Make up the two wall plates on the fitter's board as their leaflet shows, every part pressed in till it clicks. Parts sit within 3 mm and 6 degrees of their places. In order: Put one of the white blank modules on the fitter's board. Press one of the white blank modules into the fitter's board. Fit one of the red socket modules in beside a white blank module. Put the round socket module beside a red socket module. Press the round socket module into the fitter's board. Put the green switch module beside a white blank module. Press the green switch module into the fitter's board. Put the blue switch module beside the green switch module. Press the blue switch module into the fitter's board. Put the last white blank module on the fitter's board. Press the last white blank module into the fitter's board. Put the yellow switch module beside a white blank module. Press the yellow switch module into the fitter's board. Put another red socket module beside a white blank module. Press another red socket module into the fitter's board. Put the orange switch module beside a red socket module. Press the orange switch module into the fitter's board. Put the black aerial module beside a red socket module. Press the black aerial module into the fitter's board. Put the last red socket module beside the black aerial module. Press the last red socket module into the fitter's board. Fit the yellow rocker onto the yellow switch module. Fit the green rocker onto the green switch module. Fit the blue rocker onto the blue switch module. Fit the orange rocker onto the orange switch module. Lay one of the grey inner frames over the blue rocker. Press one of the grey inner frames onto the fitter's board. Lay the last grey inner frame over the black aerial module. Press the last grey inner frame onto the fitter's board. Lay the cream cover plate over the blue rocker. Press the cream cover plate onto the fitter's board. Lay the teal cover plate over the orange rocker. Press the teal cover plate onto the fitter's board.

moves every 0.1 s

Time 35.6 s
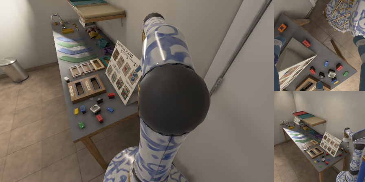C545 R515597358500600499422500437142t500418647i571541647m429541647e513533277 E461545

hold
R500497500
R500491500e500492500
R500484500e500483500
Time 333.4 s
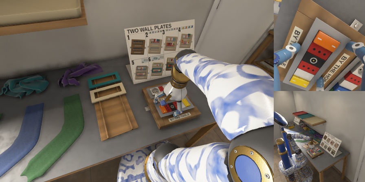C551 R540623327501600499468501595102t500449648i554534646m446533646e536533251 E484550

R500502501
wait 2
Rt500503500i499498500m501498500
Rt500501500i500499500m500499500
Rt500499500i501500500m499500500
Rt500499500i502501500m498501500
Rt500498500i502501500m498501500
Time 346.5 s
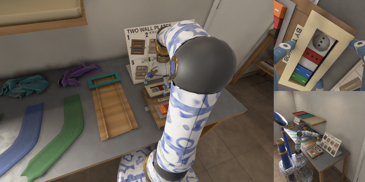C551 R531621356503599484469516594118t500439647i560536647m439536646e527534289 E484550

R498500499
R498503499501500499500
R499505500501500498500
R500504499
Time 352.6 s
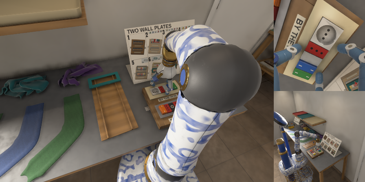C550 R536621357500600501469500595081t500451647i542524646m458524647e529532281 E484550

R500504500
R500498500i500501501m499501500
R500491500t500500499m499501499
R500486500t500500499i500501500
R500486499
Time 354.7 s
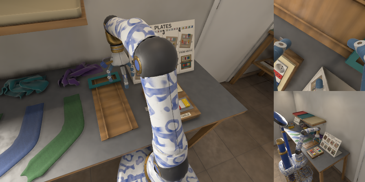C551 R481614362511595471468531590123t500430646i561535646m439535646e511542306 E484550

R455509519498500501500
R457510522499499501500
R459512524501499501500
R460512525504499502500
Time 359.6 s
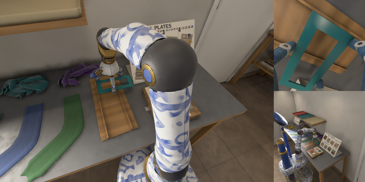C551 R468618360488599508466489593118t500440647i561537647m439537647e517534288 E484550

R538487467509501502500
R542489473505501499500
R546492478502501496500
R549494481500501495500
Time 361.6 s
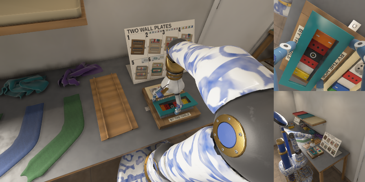C551 R539618329508599486469515594118t500440647i560537647m439537647e535532259 E484550

R501504500
R501505500
R500505500
R500504500
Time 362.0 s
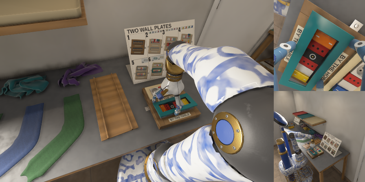C551 R539620329508599486469515594118t500440647i560537647m439537647e534532260 E484550

hold
R501500501
R502500501500500501500
R502502500499500502500
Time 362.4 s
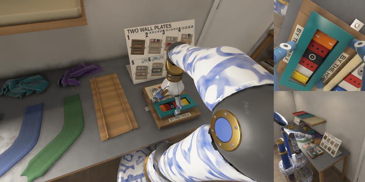C551 R540621329507599486469515594118t500440647i560537647m439537647e534532260 E484550

R501504500499500503500
R500504500
R500501499
R500500498
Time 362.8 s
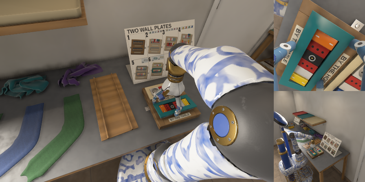C551 R540622329505599486469515594118t500441647i561537647m439537647e534532261 E484550

R501500498
R501501498502500501500
R500501498505500501500
R500501498506500502500
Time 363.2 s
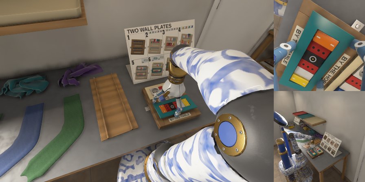C551 R540622328504599488469512594118t500441647i561537647m439537647e535532258 E484550

R501500498506500502500
R501500499506500502500
R501500499506500502500
R500501499
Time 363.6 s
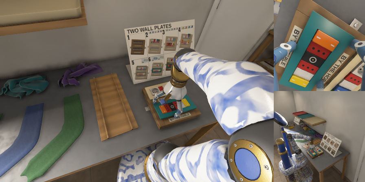C551 R540623328500600499469501595118t500441647i561537647m439537647e537533252 E484550

R500501500
R500501501500500500500
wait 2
R500500500t500504500i499497500m501497500
Rt500501500i500499500m500499500
Rt500499500i501500500m499500500
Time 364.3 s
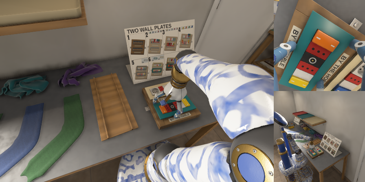C551 R540623328500600500469500595119t500440647i561538646m439538646e537533251 E484550

Rt500499500i502501500m498501500
Rt500498500i502501500m498501500
Ri502501500m498501500
hold
hold
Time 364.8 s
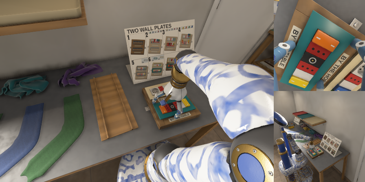C551 R540623328500600500469500595124t500438647i563539646m437539646e537533251 E484550

Rt500494500i500499500m500499500
Rt500492500i499498500m501498500
Ri499497500m501497500
R500496500i499498500m501498500
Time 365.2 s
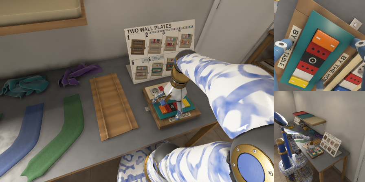C551 R540623328500600500469500595127t500431647i563537646m437538646e537533251 E484550

R500492500
R500491500t500499500
R501492500
R509495503
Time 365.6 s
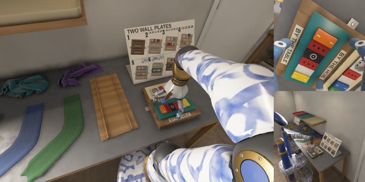C551 R541619328500600500469500595127t500429647i562537646m437537646e537533250 E484550

R517498507t500499499
R513500506
hold
hold
hold
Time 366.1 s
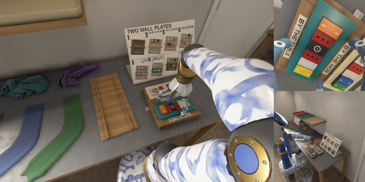C551 R545619330500600499469500595128t500428646i562537646m437537646e537533253 E484550

Rt500517502i487492502m514492502
Ri485491502m515491502
Rt500515501i487492501m513492501
Rt500509499i491494499m509494499
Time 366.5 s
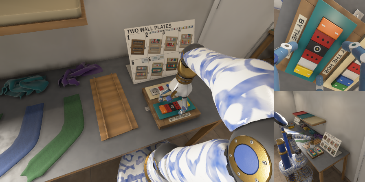C551 R545619330500600500469500595097t500445648i549529648m451529648e537533253 E484550

Rt500507499i493496499m507496499
Rt500506498i495497499m505497499
Rt500502499
hold
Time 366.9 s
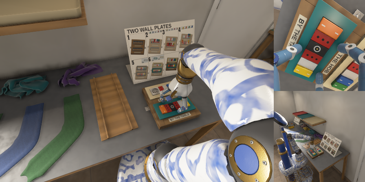C551 R545619330500600500469500595081t500452646i543525647m457525647e537533253 E484550

hold
R500503500
R500506500500501500500
R500506500
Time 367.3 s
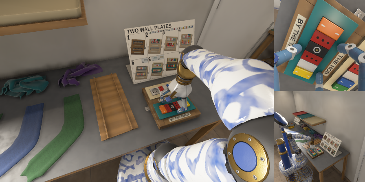C551 R545621330500600500470500595081t500452646i542524647m458525647e537533253 E484550

R500505500
R500504500
R499505500
hold
R500505499i499501501m501500501
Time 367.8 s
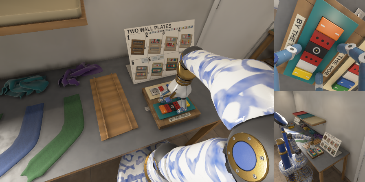C550 R545621330500600500470500595081t500451646i542524646m457524646e537533253 E484550

Rt500500501m502500501
hold
R500503500m502500501
R500493500m501500500
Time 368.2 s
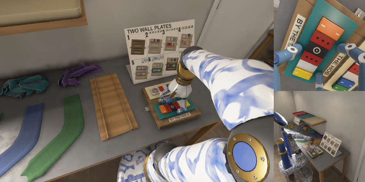C551 R545621330500600500470500595081t500452647i542525647m458525647e537533253 E484550

R499480499t500499500i501500500m499500500
R499464499t500495499i505502499m495502499
R500455500t500490499i509505499m490505499
R500452500t500485500i513507500m487508500
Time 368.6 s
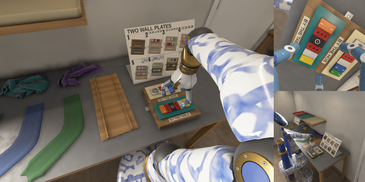C551 R545605330500600500470500595094t500444646i548528646m452527646e537534249 E484550

R500454499t500483500i515509500m485509500
R500464499t500482500i516509500m484509500
R500474500t500482500i516509500m484509500
R500486501t500490501
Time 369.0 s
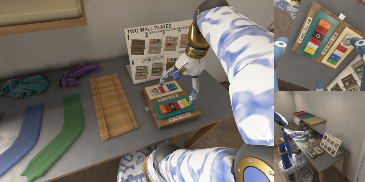C551 R545590330500600500470500595141t500421647i568539647m432539647e537534249 E484550

Rt500494500
Rt500497499
Rt500499499
hold
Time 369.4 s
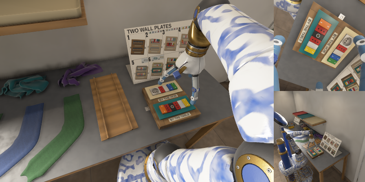C551 R545590330500600500470500595142t500418646i571541647m429541647e537534249 E484550

hold
hold
hold
hold
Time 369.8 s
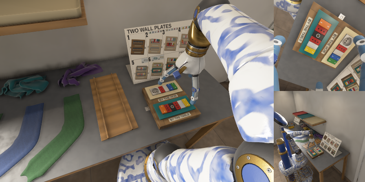C551 R545590330500600500470500595142t500418646i571541647m429541647e537534249 E484550

hold
hold
hold
hold
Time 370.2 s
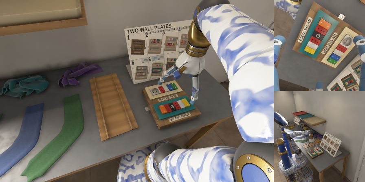C551 R545590330500600500470500595142t500418646i571541647m429541647e537534249 E484550

done
